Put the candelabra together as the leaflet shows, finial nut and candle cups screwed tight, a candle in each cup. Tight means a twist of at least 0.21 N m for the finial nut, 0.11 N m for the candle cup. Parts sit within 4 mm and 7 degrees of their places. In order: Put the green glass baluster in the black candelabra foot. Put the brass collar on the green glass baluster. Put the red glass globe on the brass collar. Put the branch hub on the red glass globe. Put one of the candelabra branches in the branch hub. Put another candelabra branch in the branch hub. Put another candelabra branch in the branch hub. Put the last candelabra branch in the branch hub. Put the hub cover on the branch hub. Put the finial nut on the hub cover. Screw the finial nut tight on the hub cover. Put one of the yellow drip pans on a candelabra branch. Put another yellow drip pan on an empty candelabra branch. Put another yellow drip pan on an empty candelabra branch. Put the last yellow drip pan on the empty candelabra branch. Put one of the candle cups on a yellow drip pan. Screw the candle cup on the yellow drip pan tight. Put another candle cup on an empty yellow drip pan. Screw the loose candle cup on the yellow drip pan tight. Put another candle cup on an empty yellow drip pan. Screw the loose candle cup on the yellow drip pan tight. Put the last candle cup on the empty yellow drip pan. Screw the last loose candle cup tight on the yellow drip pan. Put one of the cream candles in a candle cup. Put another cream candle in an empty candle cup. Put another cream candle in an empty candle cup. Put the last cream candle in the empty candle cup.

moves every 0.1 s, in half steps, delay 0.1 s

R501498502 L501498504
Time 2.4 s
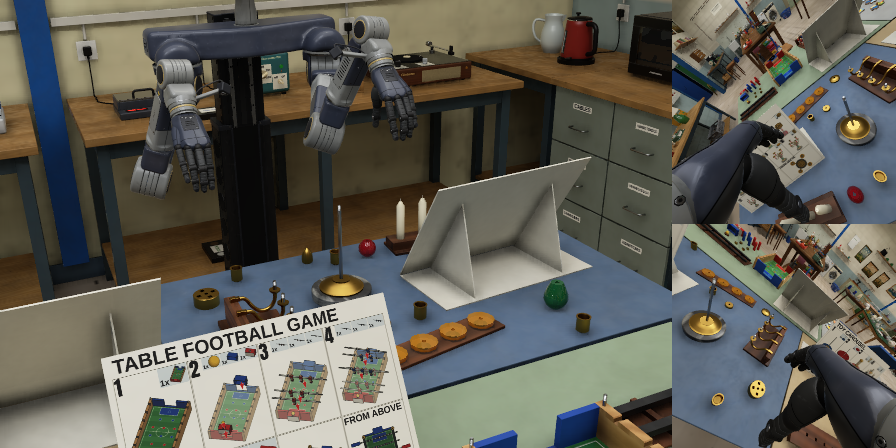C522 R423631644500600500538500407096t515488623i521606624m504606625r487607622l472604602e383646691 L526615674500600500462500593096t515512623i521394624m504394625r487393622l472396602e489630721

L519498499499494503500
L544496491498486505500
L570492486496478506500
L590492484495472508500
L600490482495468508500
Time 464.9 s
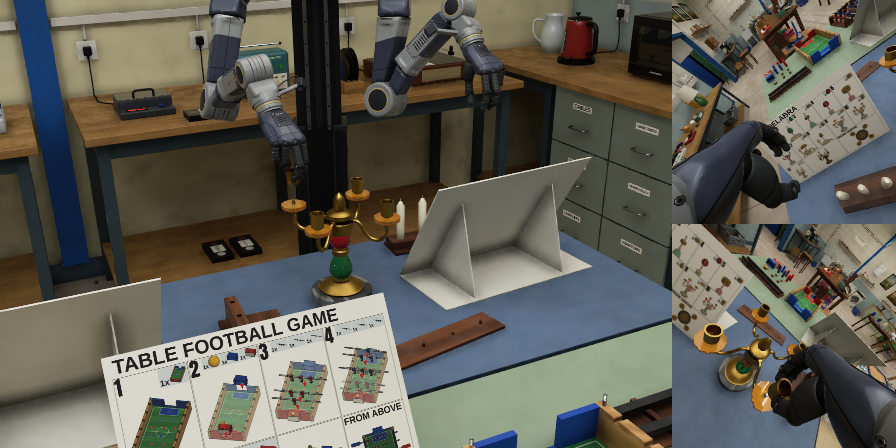C522 R473630640500600500558500418020t515528624i524563625m507563626r490543556l478542551e424608724 L583607697500600500454500589044t515483624i524424625m506424625r490460566l478461560e530614743

hold
hold
hold
hold
hold
R501512502498500501500
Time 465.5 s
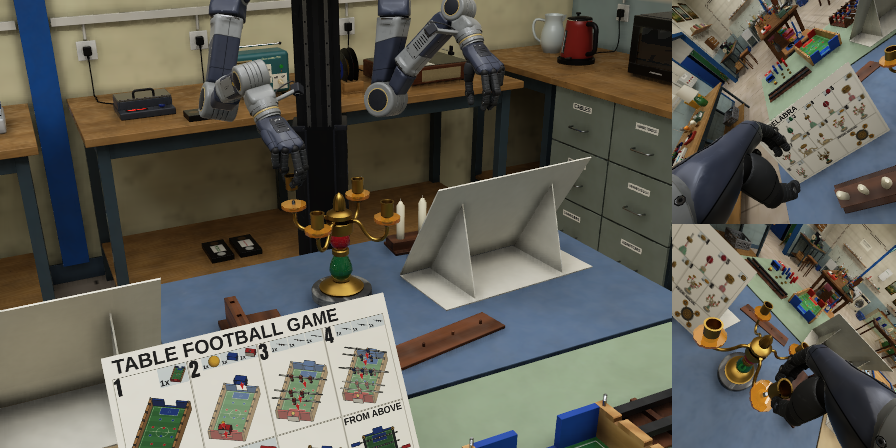C522 R472632639500600500560500420020t515528624i524563625m507563626r490543556l478542551e423608723 L583607697500600500454500589044t515483624i524424625m506424625r490460566l478461560e530614743

R503524503496500501500
R502524506
R500518504498500501500
R499510503
hold
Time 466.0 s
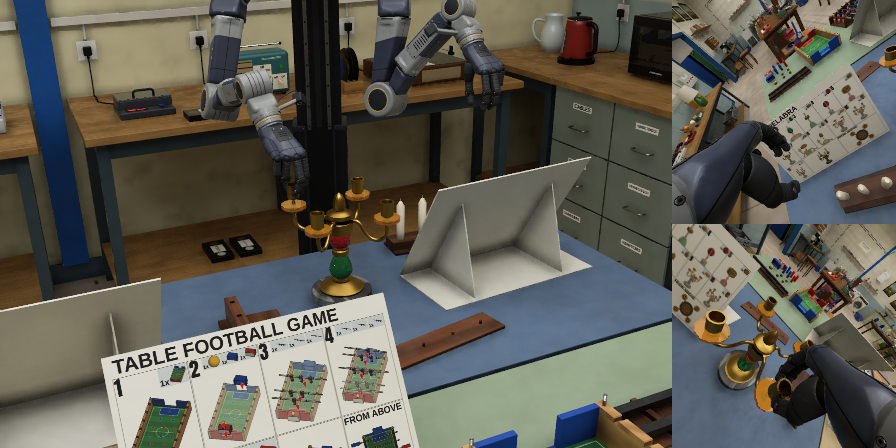C522 R473637639499600498560499420020t515528624i524563625m507563626r490543556l478542551e424609726 L583607697500600500454500589044t515483624i524424625m506424625r490460566l478461560e530614743

hold
R499498503
R499502503
R499508503
R499510503
R499510503
hold
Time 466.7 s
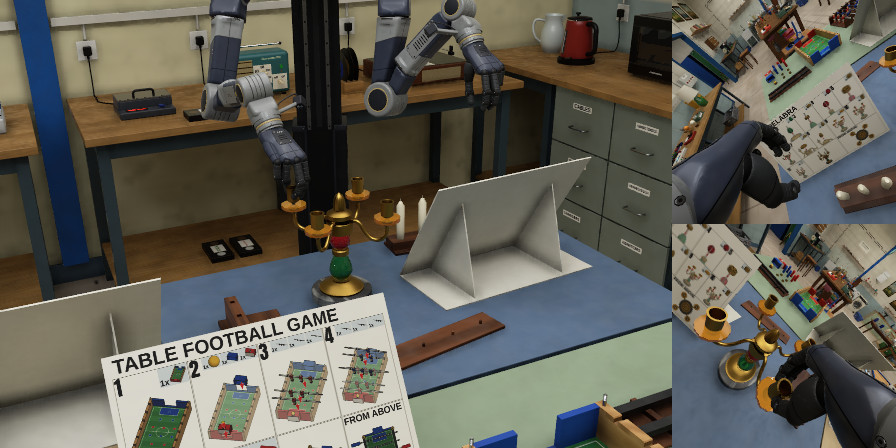C522 R473639639499600498560499420020t515528624i524563625m507563626r490543556l478542551e424610727 L583607697500600500454500589044t515483624i524424625m506424625r490460566l478461560e530614743

hold
R501498502
hold
R499500503
R499500503
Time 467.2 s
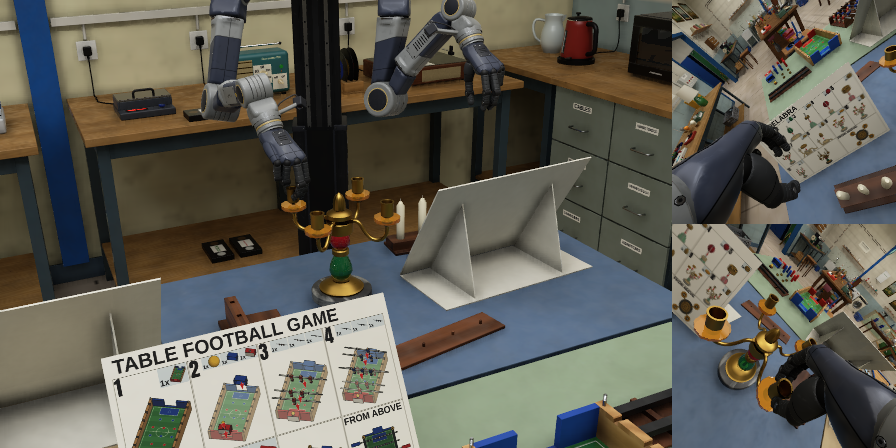C522 R473639639499600498560499420020t515528624i524563625m507563626r490543556l478542551e424610727 L583607697500600500454500589044t515483624i524424625m506424625r490460566l478461560e530614743

hold
hold
R499500503500524500500
R499500503500552500500
R501498502500576500500
R499500503500592500500
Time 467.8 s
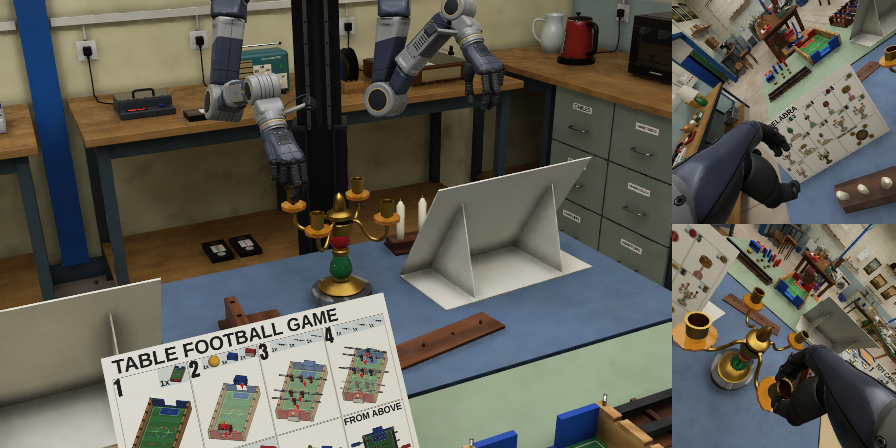C522 R473639639499600499538499407020t515528624i524563625m507563626r490543556l478542551e426611729 L583607697500600500454500589044t515483624i524424625m506424625r490460566l478461560e530614743

R499500503500600500500
R499500503500604500500
R501500502500608500500
R499500503501608502500
R499500503501606502500
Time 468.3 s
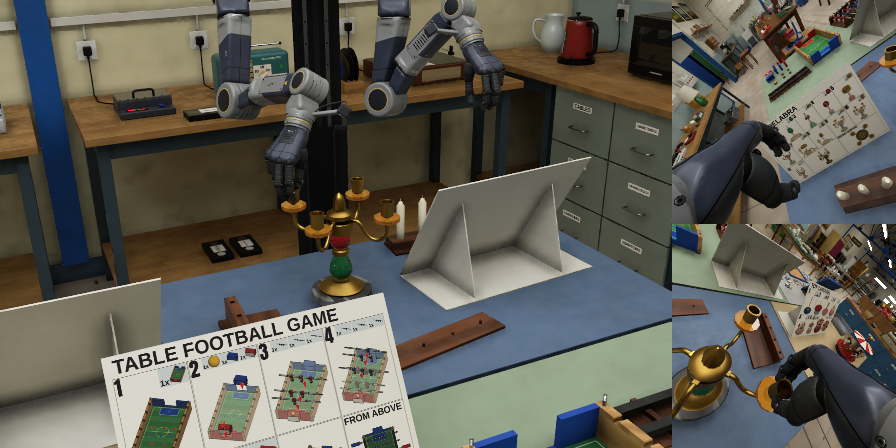C522 R473639639499600500445499416020t515528624i524563625m507563626r490543556l478542551e436608722 L583607697500600500454500589044t515483624i524424625m506424625r490460566l478461560e530614743

R498498501502606499500
R498498501502606499500
R498500501500604500500
R499500503500588500500
R500498504500564500500
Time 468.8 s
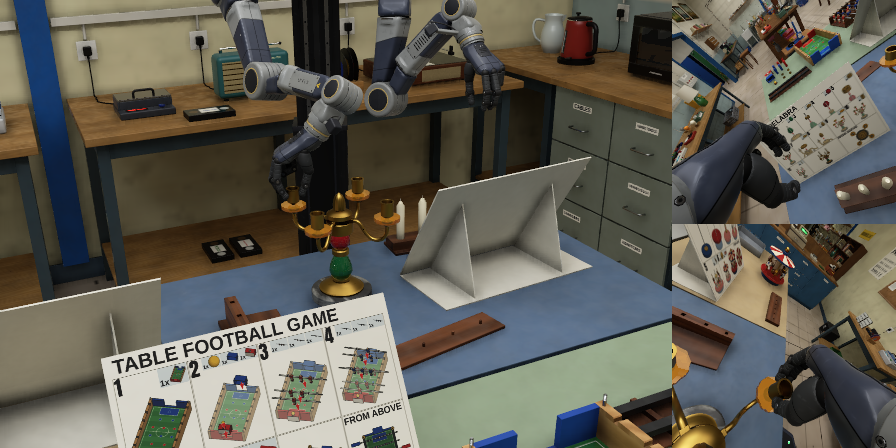C522 R473639639499600502400499500020t514529624i524563625m507563626r490543556l478542551e456592705 L584607697500600500454500589044t515483624i524424625m506424625r490460566l478461560e530614743

R500498504500536500500
hold
R499498503499502498500
hold
R499500503t503513497i498494499m499492497
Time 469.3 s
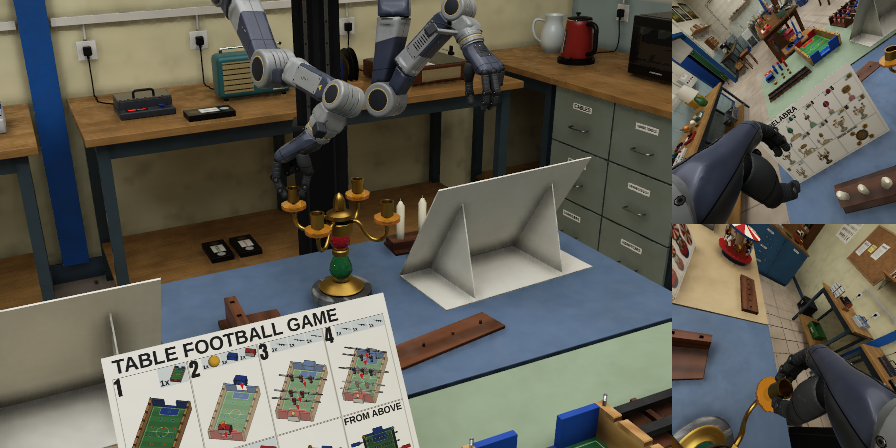C522 R473639639499600502403499523020t514529624i524563625m507563626r490543556l478542551e461583700 L583607697500600500454500589044t515483624i524424625m506424625r490460566l478461560e530614743

R499500503500498500500t501505499i499498500m500497499
R498500501500494500500t500499500i500501500m500501500
R498500501500476500500t499498500i501501500m500502500
R498500501499456498500t499497500i500503500m500503500
R496500501499432498500t499496500i500503500m500503500e452562536
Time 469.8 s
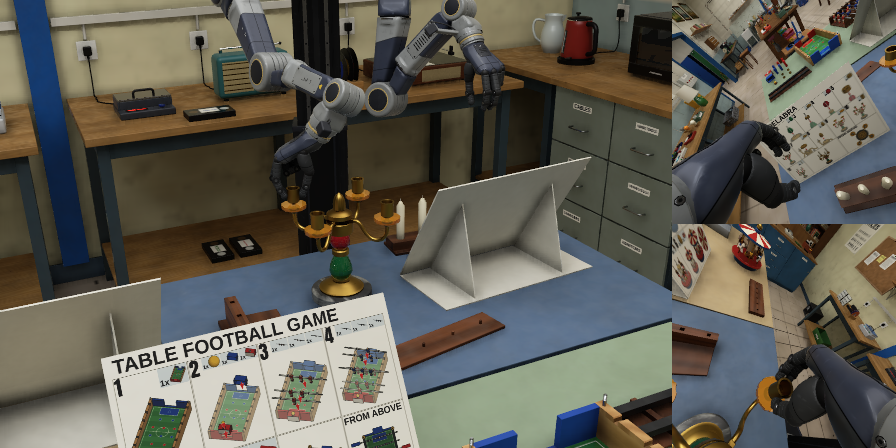C522 R473639639499600502400499510024t515527624i524565626m506566626r490543556l478542551e460586701 L584607697500600500454500589044t515483624i524424625m506424625r490460566l478461560e530614743

R497498503500410500500t500497500
R498500505500402500500t500499500m500504500r500499502l500499501
R498500505500402500500i500501500m500502499r500499504l500498503
R499498503500400500500l501497504
R499498503500400500500t501500500i499501500r500499506l501499505
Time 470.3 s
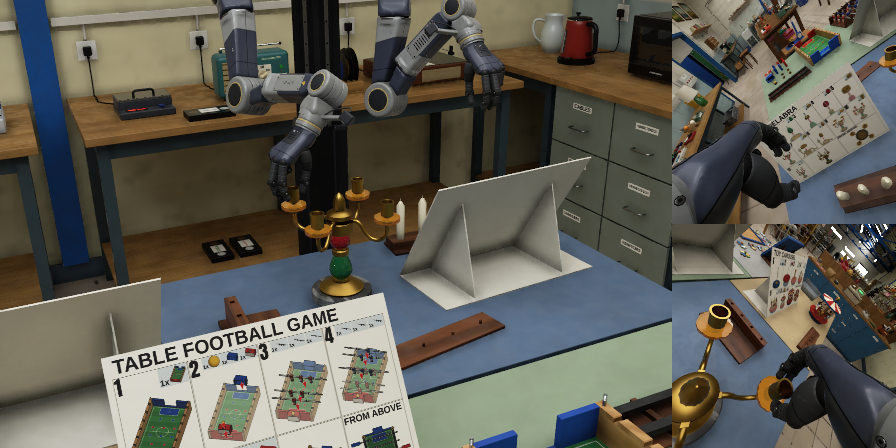C522 R473639639499600501421500438030t514524624i524568626m506570626r490542558l478541552e444603714 L584607697500600500454500589044t515483624i524424625m506424625r490460566l478461560e530614743

R499500503498402501500
R499500503497402499500r500499505l500500503
R498498501499400498500r500500502
R498498501500400500500r500500502l500500502
R496500501500402500500e464496497
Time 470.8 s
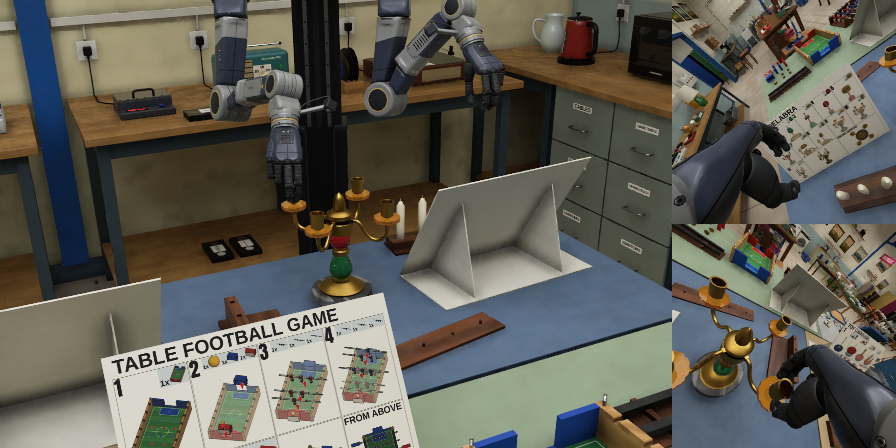C522 R473639639498600500504500400031t515524624i523569626m506570625r490540565l479539558e430611728 L583607697500600500454500589044t515483624i524424625m506424625r490460566l478461560e530614743

R497500499499402498500
R497498499501400497500
R498498501501400497500
R496498501502400499500
R498498501502402499500
